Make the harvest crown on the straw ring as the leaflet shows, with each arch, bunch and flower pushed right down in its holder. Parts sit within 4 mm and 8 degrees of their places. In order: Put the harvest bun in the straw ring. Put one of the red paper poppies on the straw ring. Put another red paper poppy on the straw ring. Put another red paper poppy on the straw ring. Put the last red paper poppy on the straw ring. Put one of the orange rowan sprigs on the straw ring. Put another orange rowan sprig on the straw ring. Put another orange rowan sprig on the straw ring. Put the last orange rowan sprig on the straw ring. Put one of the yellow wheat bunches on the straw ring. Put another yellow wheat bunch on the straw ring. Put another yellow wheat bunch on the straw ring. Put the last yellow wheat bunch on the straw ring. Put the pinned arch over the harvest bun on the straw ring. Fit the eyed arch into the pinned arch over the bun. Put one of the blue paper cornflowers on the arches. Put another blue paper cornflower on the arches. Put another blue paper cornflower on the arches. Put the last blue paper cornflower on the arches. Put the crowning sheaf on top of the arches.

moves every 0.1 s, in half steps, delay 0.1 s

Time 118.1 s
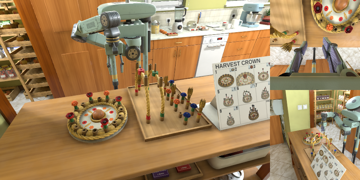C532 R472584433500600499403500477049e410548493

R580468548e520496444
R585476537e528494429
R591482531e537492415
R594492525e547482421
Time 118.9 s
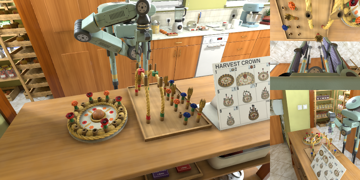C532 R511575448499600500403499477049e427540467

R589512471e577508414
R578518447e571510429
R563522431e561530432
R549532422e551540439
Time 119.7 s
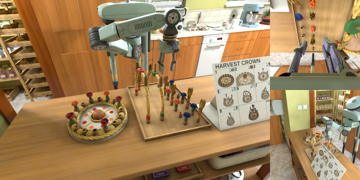C532 R539587428500600501403500477049e453547439

R508592480
R503586492
R499574498
R498560501e494532492
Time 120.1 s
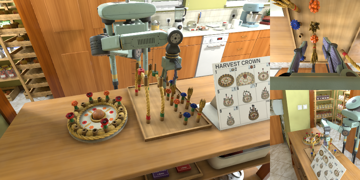C532 R542606423500600501403500477049e453555435

R498548501
R500524500
R500508500
hold
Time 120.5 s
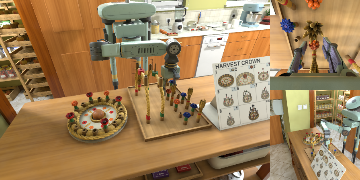C532 R542616423500600500403500477049e452560433

R500500500
hold
R504502498
R504504495500500500478
hold
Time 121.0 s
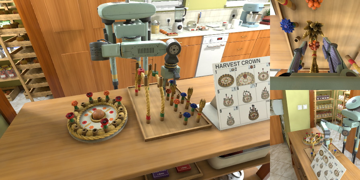C532 R542617423500600500403500477049e452560433

hold
R500500500
hold
hold
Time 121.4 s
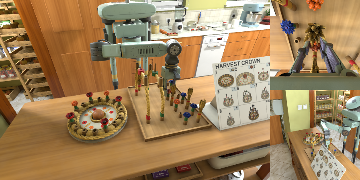C532 R543617422500600500403500477031e453560433

hold
hold
R500494500
R502486499
R500482500
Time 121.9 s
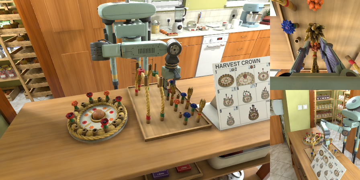C532 R543616422500600500403500477031e453560433

R500482500
R499482498
R502480499
R502476499
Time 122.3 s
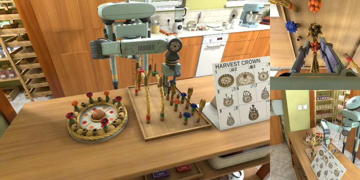C532 R543612422500600500403500477031e453558433

R500472500
R500466500
R502458499
R502446495
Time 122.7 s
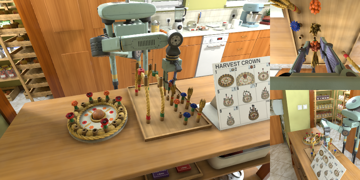C532 R543605422500600500403500477031e454555434

R499434489
R494424480
R491414471
R488412464
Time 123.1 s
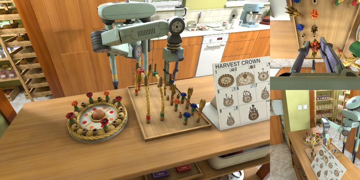C532 R542589419501600500403501477031e455549436

R485414458e519474506
R486412456
R483416459
R466422461
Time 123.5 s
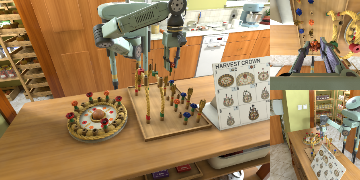C532 R539570410501600501403501477031e459543438

R446432463
R428456466
R413478469e458492527
R410492471e452490532
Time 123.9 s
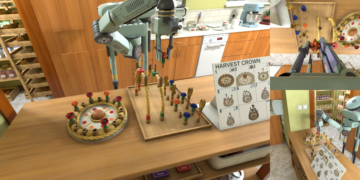C532 R526557402501600500403501477031e458538441

R410494471e454490533
R405496471
R400502469e455500531
R400512469
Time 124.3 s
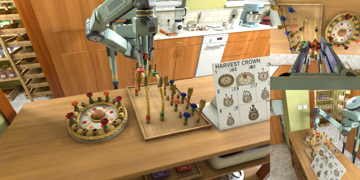C532 R505556395501600500403501477031e447537448

R405520471
R414534466
R419546457
R427552455
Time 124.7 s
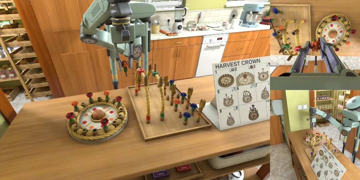C532 R485562388501600500403501477031e438541453

R434556456
R432556457
R430550458
R427550460
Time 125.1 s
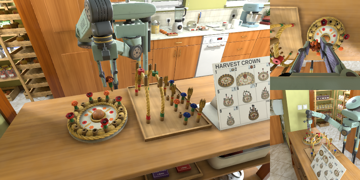C532 R469574378501600501403501477031e433548452

R427552460
R428554459
R430552458
R431552455
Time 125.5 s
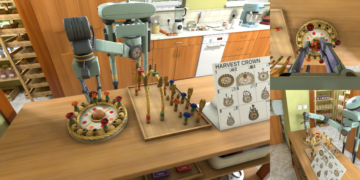C532 R453585369501600501403501477031e431555451

R439552458
R454556465
R470560477
R487556489
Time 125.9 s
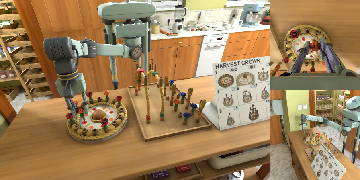C532 R441598361501600501403501477031e432561447

R500544496
R504524500
R501508502
hold
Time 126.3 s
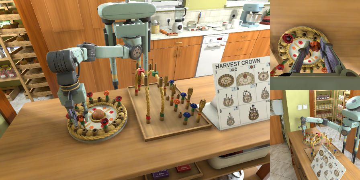C532 R440606360500600500403500477031e430565447

hold
R502504495497500506500
R502510490492500511500
hold
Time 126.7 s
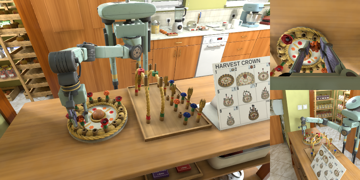C532 R440606359497600498403497477031e430566447

hold
hold
R498508501
R497516504501500502500
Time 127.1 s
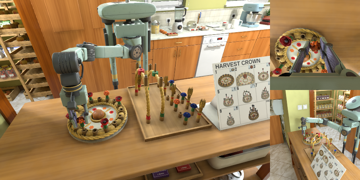C532 R440607359496600497403495477031e429566448

R498520501
R499520498
R500520500
R498520501
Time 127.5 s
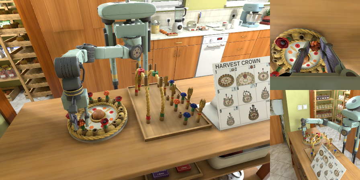C532 R440611359495600497403494477031e428567448

R498516501
R497512499
R499508498
R500510500
